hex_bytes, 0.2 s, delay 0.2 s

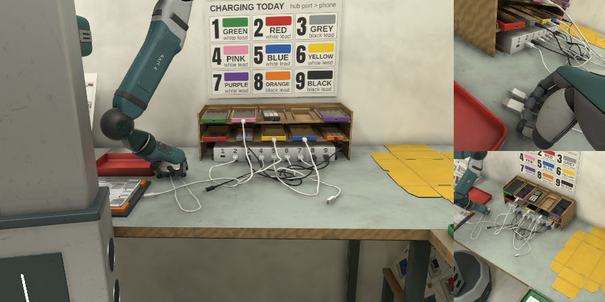R -160 362 966, -6 91 42, 99 -1 15, 0, tips 18 35 106, 20 51 108, 7 44 72. Base. Camera 1178, -1 29 96, 100 3 0

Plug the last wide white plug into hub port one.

800800800800800800FFF8058107FA80D7EF7FA8008017F2800800800
